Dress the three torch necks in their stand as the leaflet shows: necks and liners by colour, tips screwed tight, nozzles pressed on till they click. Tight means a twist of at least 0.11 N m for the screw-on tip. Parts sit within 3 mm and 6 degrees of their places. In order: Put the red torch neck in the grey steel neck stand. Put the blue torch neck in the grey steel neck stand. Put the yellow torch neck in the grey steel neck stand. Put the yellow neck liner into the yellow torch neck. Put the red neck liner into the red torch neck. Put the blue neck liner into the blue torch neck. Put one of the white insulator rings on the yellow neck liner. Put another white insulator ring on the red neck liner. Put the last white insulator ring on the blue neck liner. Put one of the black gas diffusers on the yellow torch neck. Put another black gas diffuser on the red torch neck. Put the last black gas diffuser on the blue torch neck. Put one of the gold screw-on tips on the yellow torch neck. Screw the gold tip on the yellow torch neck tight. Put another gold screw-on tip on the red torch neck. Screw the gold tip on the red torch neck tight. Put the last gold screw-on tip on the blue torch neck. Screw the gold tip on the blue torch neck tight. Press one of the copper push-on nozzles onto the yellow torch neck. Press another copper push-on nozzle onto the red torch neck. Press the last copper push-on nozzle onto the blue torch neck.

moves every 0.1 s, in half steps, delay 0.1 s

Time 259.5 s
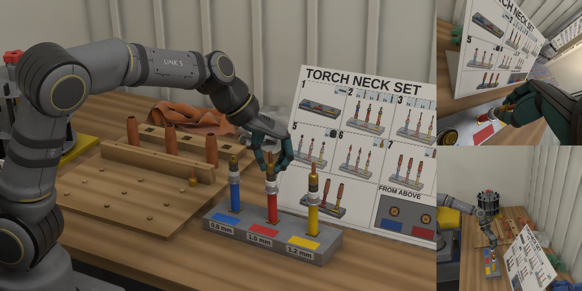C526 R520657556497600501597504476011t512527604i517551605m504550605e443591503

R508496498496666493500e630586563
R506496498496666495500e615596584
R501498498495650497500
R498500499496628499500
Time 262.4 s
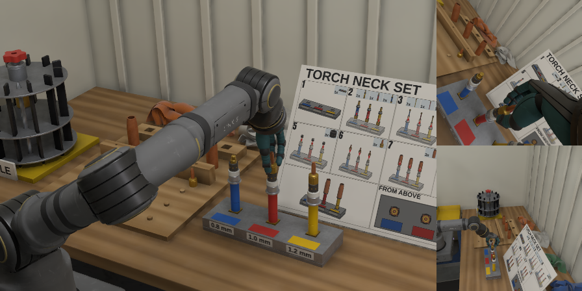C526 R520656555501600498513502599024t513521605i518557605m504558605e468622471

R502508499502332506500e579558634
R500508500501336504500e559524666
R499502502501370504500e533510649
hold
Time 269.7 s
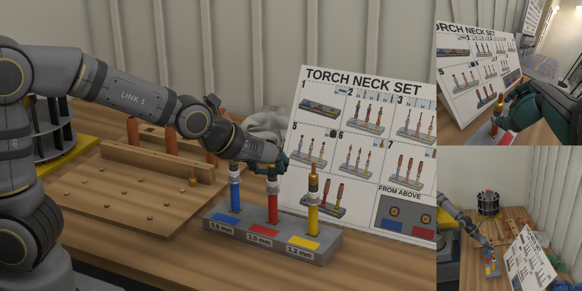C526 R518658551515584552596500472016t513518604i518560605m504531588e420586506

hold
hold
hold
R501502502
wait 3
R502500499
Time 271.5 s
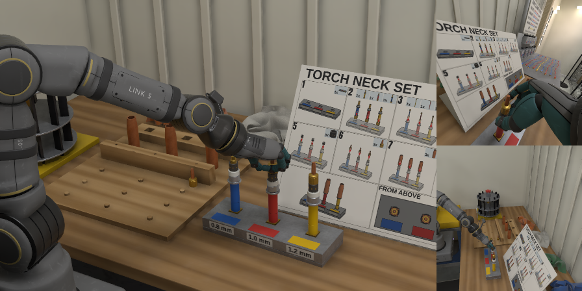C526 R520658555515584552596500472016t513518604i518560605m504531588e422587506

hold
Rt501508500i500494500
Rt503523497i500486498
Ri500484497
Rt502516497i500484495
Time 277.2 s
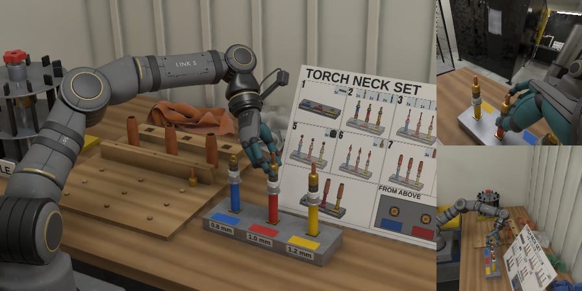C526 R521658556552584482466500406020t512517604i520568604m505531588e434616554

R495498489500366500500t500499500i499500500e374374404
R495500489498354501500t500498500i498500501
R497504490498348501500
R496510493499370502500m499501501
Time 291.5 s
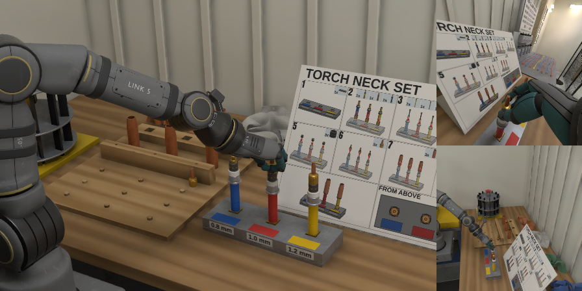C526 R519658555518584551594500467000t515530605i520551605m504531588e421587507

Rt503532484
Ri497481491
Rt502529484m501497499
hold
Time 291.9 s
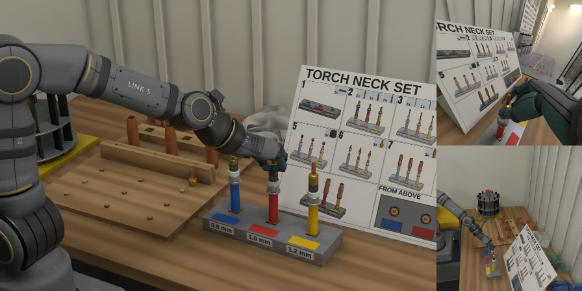C526 R519658555518584552594500467000t515533605i521553605m504533589e422587507

hold
hold
hold
R499498502500520500500
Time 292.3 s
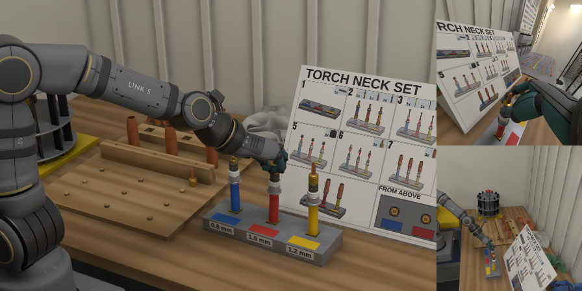C526 R519658555518584551594500467000t515536604i522553605m505532589e422587507

R499498502500542500500e489504528
R499498504499560498500
R501496504499570498500
R501496504499574496500
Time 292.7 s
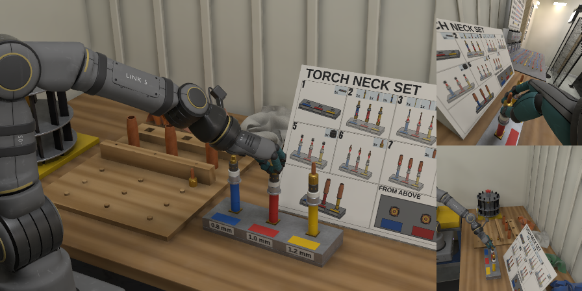C526 R519658555529584546584501445000t514537603i522553605m505533589e420587512

R501498504499576498500m499498499
R500500506499576498500m499496498
R500500506500576500500m499493496
R500500506500576500500m498490493
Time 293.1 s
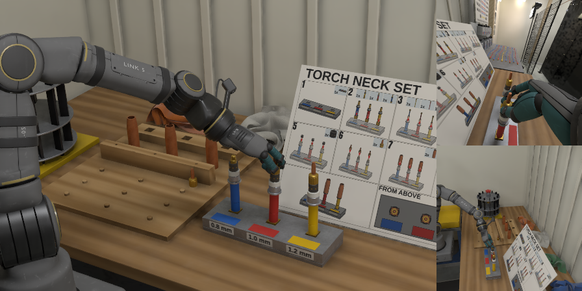C526 R520658556545584531556500417000t514537603i523553605m504534590e417592527

R500500506500578500500m497489492
R500500506500578500500m497489491
R500500506500574500500
R499502504500556500500m502507505
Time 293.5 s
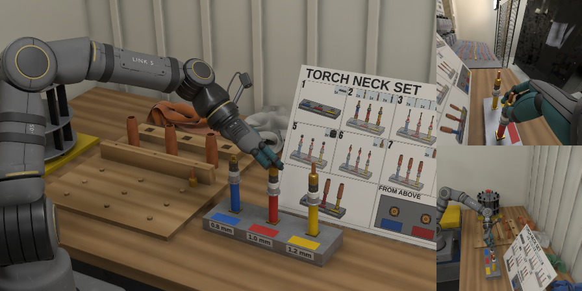C526 R521657556554584511520500402000t513542601i521547603m502524583e420600541

Rt503520488i497489495m503511507
Rt501518489i498492496
Ri497491496m499512509
Ri496490495m497513511
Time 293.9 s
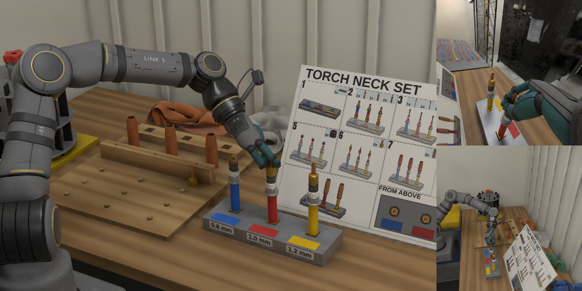C526 R521657557555584503506500400000t514545600i521546602m507527583e423604545

Rt503517489i496487494m497514513
Rm497514513
hold
Ri493490495m500515513
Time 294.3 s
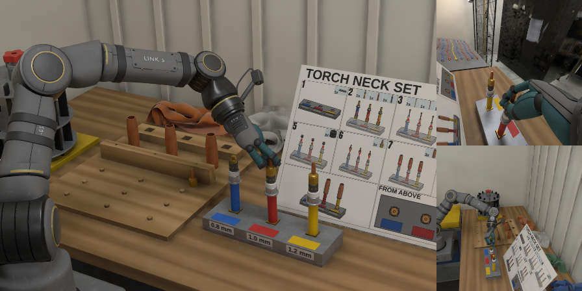C526 R520657557554584503505500400000t516545600i524545602m505528585e423604546

Rt501516489
R501500498500500500500m501515513
R501500498i495486493
Rm501515512
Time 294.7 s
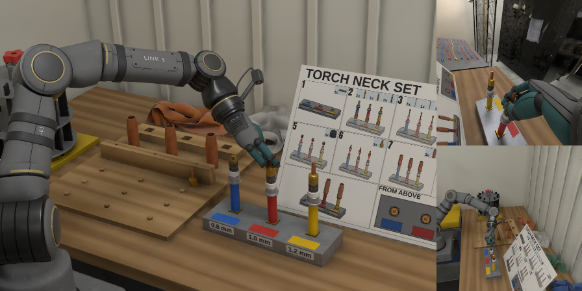C526 R520657557554584503505500400000t515546600i522548603m503528587e423604546

Rm500515512
hold
Rt501511493i496492497m501505501
Rt497480506i503509500m500506501
Rt496473506i502509499m500508501
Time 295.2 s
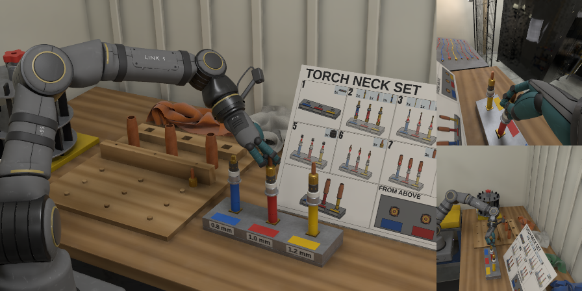C526 R520657557554584503505500400000t515546599i523544601m505529586e423604546

Rt497472505i499510499m499510505
Rt495474503i499513500m499511507
Rt496481500i499517502m499507507
Rt498492500i498521502m500501505
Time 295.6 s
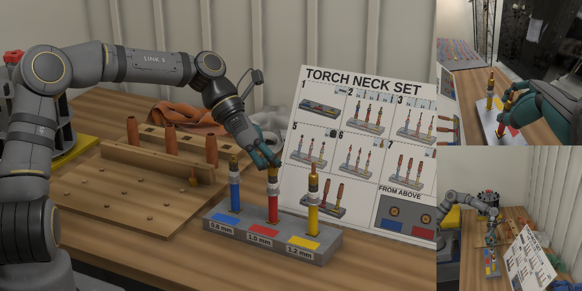C526 R520657557554584503505500400013t512520605i526555600m504537589e423605546

Rt499498500i497521501m499493501
Ri495520500m499490499
Rt500502500i500502501m500489496
Ri502491501m502490492
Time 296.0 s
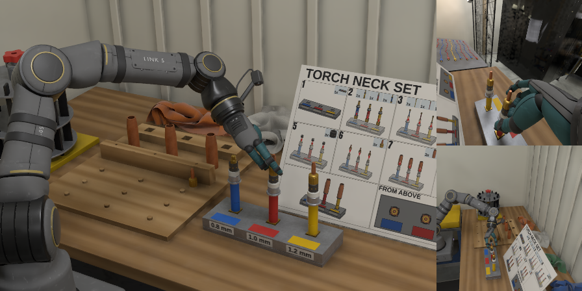C526 R520657556554584503505500400030t510513605i523581602m503530591e423604546

Ri501487501m502498494
Ri499491501m501505499
Rm500507503
Rm499506504
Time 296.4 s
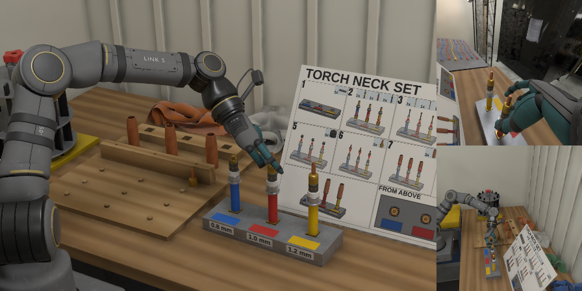C526 R520657557554584503505500400022t511514605i524569604m505527586e423604546

hold
hold
hold
R500500494500470500500
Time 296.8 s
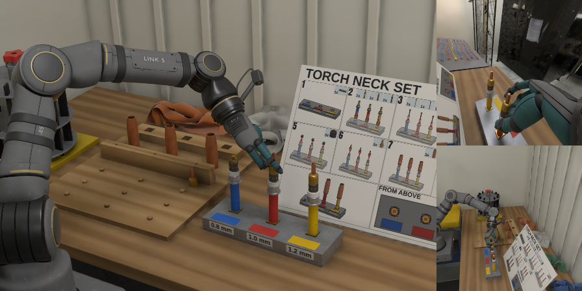C526 R520657557554584503505500400023t510514605i524568604m504531589e423604546

R501500487499440498500
R500500485499412498500i499500500
R501502487500402500500
R500504492500398500500i498500501
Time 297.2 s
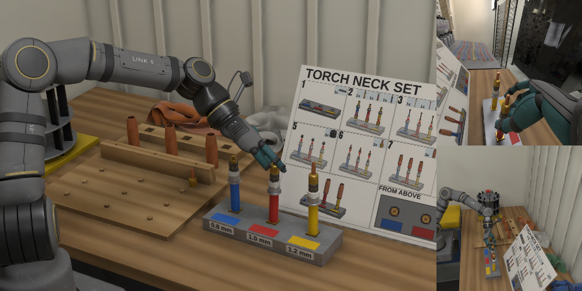C526 R520657555551583522540500408023t511514605i523568604m504531589e417596535

R500506494501402502500
R499508496501426502500e519460389
Ri498499500e519478428
R501506502500480500500
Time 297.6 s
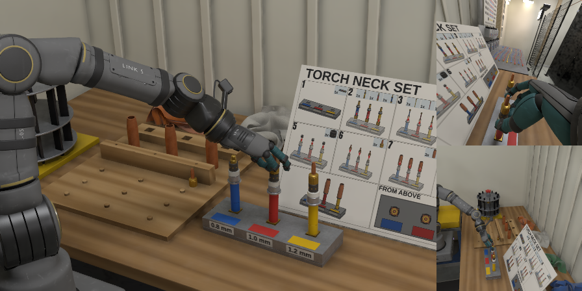C526 R520657555536584541575500433023t511514605i521568605m504531589e419588517

Ri498500500
hold
hold
Rt501504500i498493501
hold
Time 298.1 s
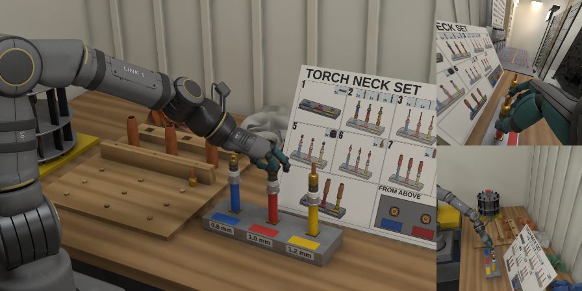C526 R520658555535584542577500436023t511514605i519568605m504531589e419588515

Rt500503499i499494500
hold
hold
hold
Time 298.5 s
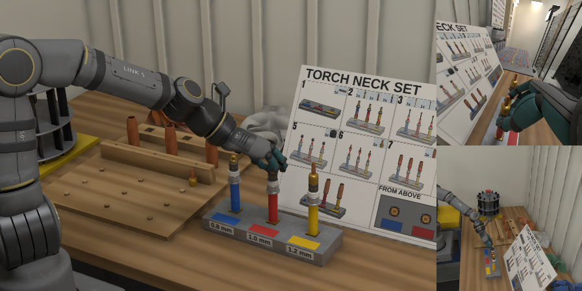C526 R520658555535584542577500436016t511518604i518561605m504531589e419588515

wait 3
Rt502512501i500491501
Rt503522498i500484497
Rt503522497i500483496
Rt502516496i499481492
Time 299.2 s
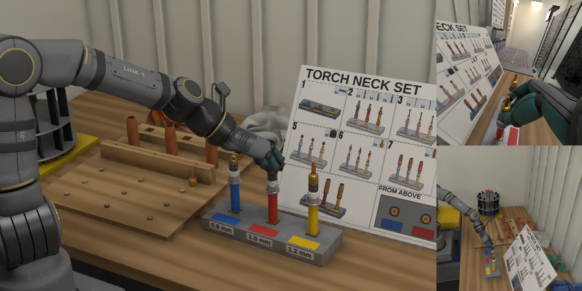C526 R520658555535584542577500436001t512529605i518552605m504532589e419588516

Rt504525491i498481492m500500499
Rt505531486m501499498
Rt505533484i499481492
Ri501480491
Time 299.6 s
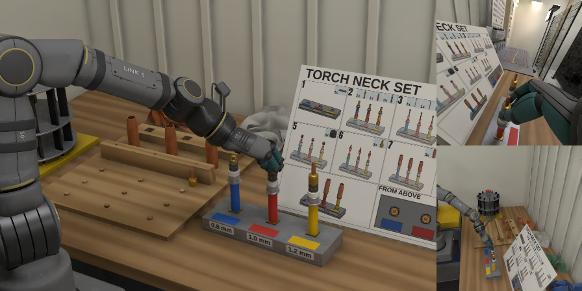C526 R520658555535583542577500436000t514531605i516553605m505533588e419588515

Rm500497499
Rt503529485m500495499
hold
hold
R500498500500524500500
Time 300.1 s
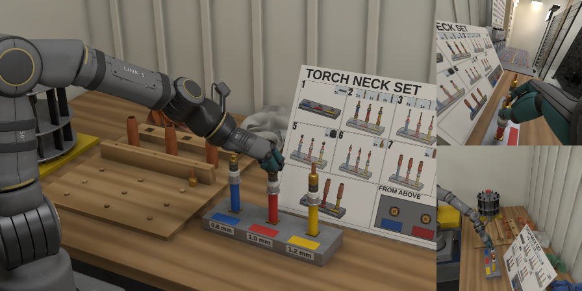C526 R520658555535583542577500436000t515532605i518553605m505531589e419588515

R501498502500548500500m500500499
R499498504500568500500m499500499
R500500506500576500500m499500498
R500500506500578500500m499498497
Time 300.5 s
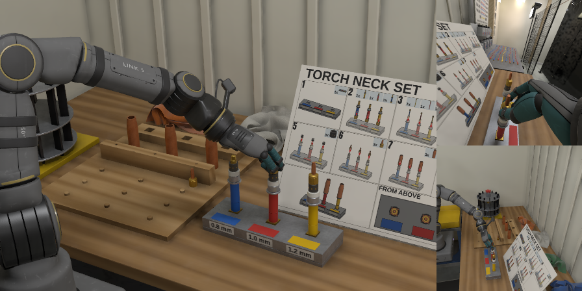C526 R520657556546583531556500417000t514532605i518554605m504534589e417592527

R500500506499576502500t504529485m499496496
R499502504499556502500m500494496
R499502502499534502500
hold
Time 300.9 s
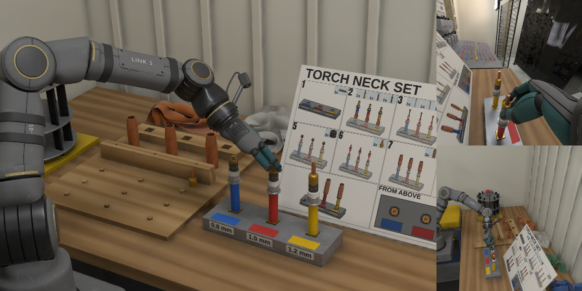C526 R520657556553583516528501404000t511533604i519554605m504533588e419598538

hold
hold
hold
Rt503512495i499495498m501499500
Rt499483500i500512500m501498501
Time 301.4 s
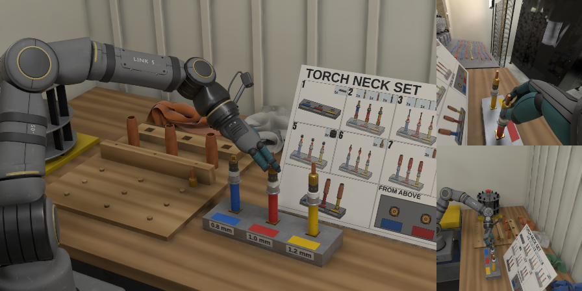C526 R520658556553584514525501403000t511533604i519554605m504533588e419599540

Rt499484499i500510499m501497501
Rt498483499i499510498m501496501
Rt498488499i500505499m500499500
Rt499497500i500499500m499501499
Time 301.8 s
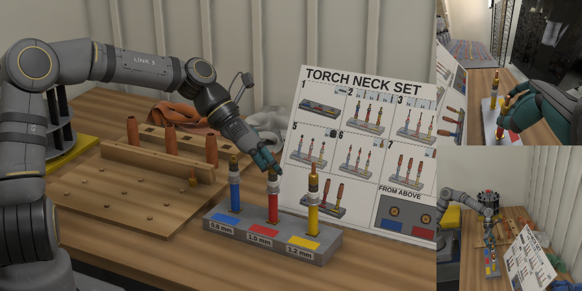C526 R520658556553584514524500403016t511518603i518564604m505529589e419599540

Rt499501501i500497501m499502499
Ri500496501
Rm500501500
hold
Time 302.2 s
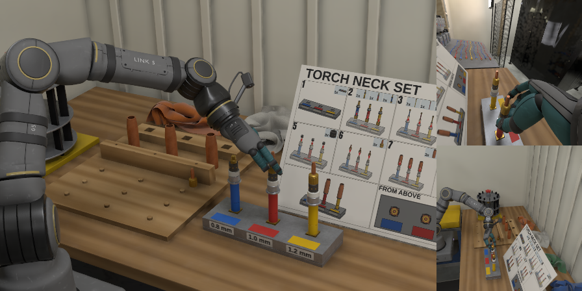C526 R520658556553584513524500403017t510517604i518562605m505531588e419599540

hold
R486496496t502501500i499499500m499515511
R473490493m499529517
R473476493m499527515
R478464496
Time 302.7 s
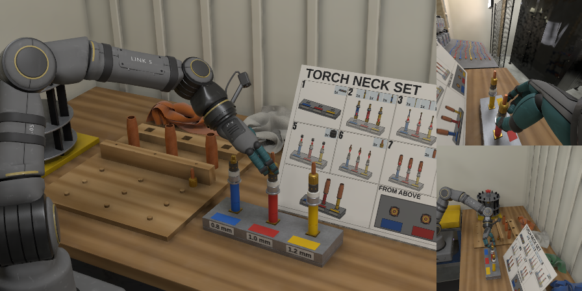C526 R518657555553584514524500403025t512518604i518561605m504550602e418599539

R473450508499496502500t501500500
R458446522498492507500
R433460542495484512500
R415480559495476518500
